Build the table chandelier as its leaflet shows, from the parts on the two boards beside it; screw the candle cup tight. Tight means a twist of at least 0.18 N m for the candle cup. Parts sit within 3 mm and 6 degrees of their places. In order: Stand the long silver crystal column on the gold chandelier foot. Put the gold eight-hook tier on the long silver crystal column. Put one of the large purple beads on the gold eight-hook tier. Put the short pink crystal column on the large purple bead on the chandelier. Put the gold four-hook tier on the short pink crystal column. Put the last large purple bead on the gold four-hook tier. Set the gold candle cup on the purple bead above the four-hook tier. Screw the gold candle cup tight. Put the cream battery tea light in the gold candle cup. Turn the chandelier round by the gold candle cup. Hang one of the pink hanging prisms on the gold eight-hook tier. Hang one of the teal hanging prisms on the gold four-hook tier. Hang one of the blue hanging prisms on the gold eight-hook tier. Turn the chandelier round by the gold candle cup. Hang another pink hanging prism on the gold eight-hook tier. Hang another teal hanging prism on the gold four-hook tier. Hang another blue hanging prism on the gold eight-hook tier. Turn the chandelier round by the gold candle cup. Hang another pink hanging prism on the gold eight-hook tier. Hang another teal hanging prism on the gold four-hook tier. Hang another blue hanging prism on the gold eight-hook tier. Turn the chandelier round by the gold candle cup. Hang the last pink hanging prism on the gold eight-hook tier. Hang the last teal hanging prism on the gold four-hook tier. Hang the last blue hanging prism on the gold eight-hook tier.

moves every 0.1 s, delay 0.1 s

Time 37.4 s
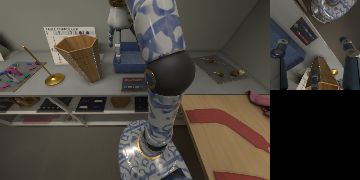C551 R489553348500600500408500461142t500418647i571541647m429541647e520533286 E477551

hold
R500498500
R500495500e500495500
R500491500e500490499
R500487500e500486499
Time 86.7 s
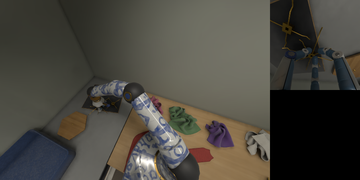C552 R427681343490599509419497442023t500480647i516510646m484509647e501583308 E520552

R482496519497522499500t500498500i502501500m497501500
R484496516497519499500t500493500i506504500m493504500
R487496513498515500500t500498500i502501500m498501500
R492498508499510500500t500493500i507504500m494504500
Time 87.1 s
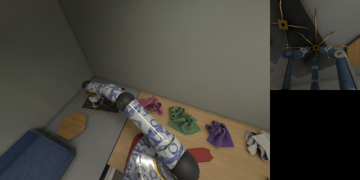C552 R419679351494600505405496470035t500474647i521512647m478512647e492598306 E520552

R496499504500505500500t500490500i510506500m491506500
Rt500485500i514508500m486508500
Rt500486500i513508500m487508500
Ri509505500m491505500
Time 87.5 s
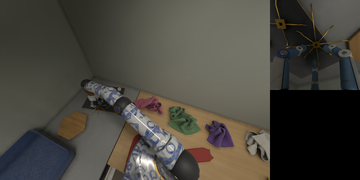C552 R418678352495600504403496476060t500461647i532519647m468519647e488605304 E520552

hold
hold
hold
hold
R501505500
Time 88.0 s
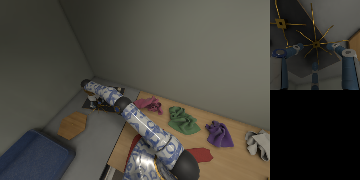C552 R418678352495600505403496476073t500455647i539522647m462522647e488605304 E520552

R501511500
R501519500500501500500
R501525500
R500525500
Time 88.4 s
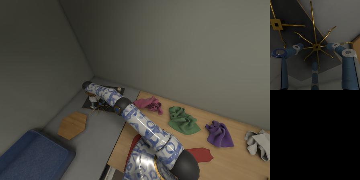C552 R418685352495600505403496477074t500455647i539522647m462522647e488607304 E520552

R500520500
R500512500500500501500
R500506500
hold
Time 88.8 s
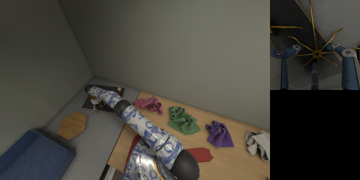C552 R418692353494600504403495477074t500455647i539522647m461522647e487612304 E520552

R500501500
Rt500503500i497499500m502498500
Rt500509500i493496500m507496500
Rt500512500i490494500m511494500
Rt500512500i490494500m511494500
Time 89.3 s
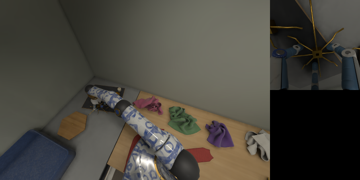C552 R418692353494600505403496477070t500457647i537522647m463521647e487613304 E520552

Rt500513500i489494500m511494500
Rt500513500i489494500m511494500
Rt500513500i489494500m511493500
Rt500513500i495497500m511493500
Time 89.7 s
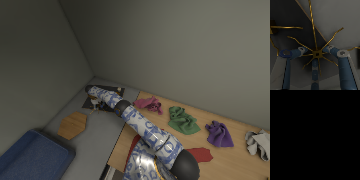C552 R418692353494600505403496477041t500472647i525515647m476514647e487613304 E520552

Rt500502498i497498498m502499498
R500500500t500501497i493496496m504499496
R501496500t500503496i489494494m507498494
R502489500t500505498i488493495m508497496
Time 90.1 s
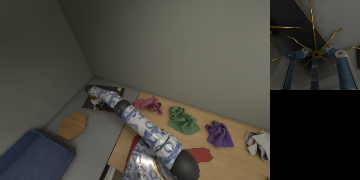C552 R418692352494600504403495477028t500479646i522513647m483508646e487612304 E520552

R505476498
R509465495
R518456490t500505498m506499498
R526452486
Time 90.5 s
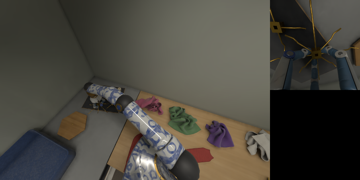C552 R420683351494600505403495477025t500481645i521512646m484507644e491600306 E520552

R531450484
R533449483e535447495
R532450484
R532450484498500499500
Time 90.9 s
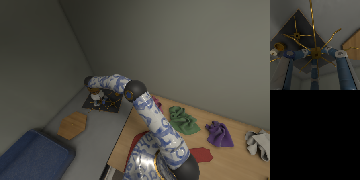C552 R433662345493600506403495477025t500481645i521512646m484507644e505574306 E520552

R532450483
R532450483
R531450484
R531449484
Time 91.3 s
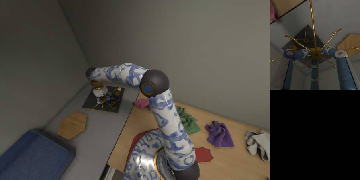C552 R447640338494600505403495477025t500481645i521512646m484507644e520555298 E520552

R532450484
R531451484
R529452485
R526457486
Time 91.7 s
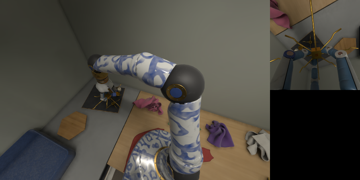C552 R460619331494600505403495477025t500481645i521512646m484507644e532542285 E520552

R519470490
R510484495
R504493499
R501497500
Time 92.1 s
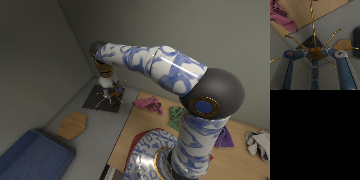C552 R469606327494600505403495477025t500481645i521512646m484507644e537537275 E520552

Ri489492495m506500498
hold
hold
B492499501
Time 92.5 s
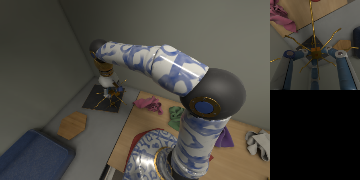C552 R469605327494600504403496477025t500481645i521512646m485507644e537537275 E520552

B477497502
B462496503
B453495505
B449494505
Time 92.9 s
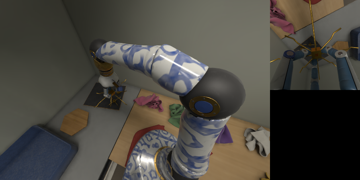C552 R469605327494600504403495477025t500481645i521512646m485507644e537537275 E520552

B449494505
B456495505
B468496503
B483498501
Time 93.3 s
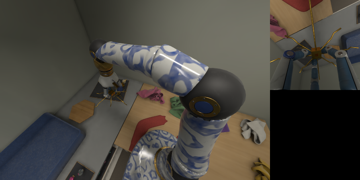C552 R469605327495600504403496477025t500481645i521512646m485507644e538537276 E520552

B489499503
B482500508
B468500513
B456500518
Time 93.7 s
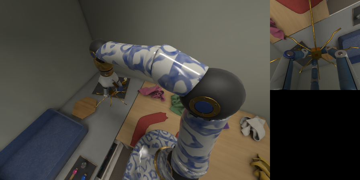C552 R469605326494600504403495477025t500481645i521512646m485507644e537537274 E520552

B448499522
B445499524
B446499523
B451499520
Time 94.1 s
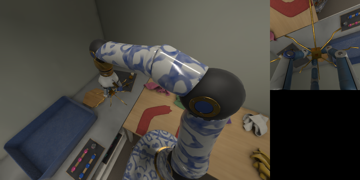C552 R469605327494600504403496477025t500481645i521512646m485507644e537537275 E520552

B462499515
B476500510
hold
B495502505
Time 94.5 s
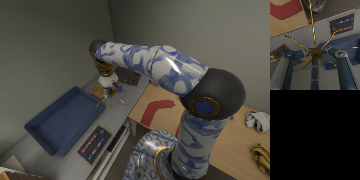C552 R469605327495600504403496477025t500481645i521512646m485507644e537537276 E520552

B490504511
B484507518
B478509525
B472511531
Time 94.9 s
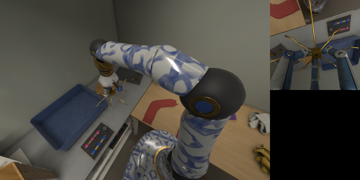C552 R469605327494600504403495477025t500481645i521512646m485507644e537537276 E520552

B467513536
B463515541
Rm506501499 B460516545
B457517548
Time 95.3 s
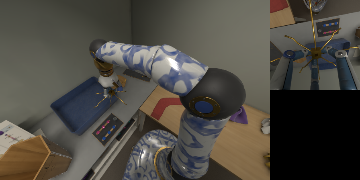C552 R469605327494600504403496477025t500481645i521512646m485507644e537537275 E520552

B453518551
B453518552
B453518552
B454518550
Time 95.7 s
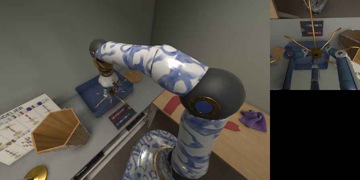C552 R469605327495600504403496477025t500481645i522512646m485508645e538537276 E520552

B455517549
B458516546
B462515542
B466514538
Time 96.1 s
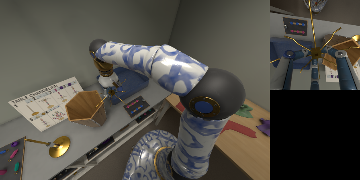C552 R469605327495600504403496477025t500481645i522512646m485508645e538537276 E520552

B471512532
Ri488493495m505499498 B477510526
B483507520
B489504512
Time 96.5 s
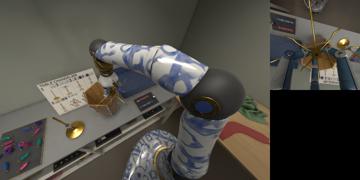C552 R469605327495600504403496477025t500481645i522512646m485508645e538537276 E520552

B495502505
B498503504
B497506507
B495510511
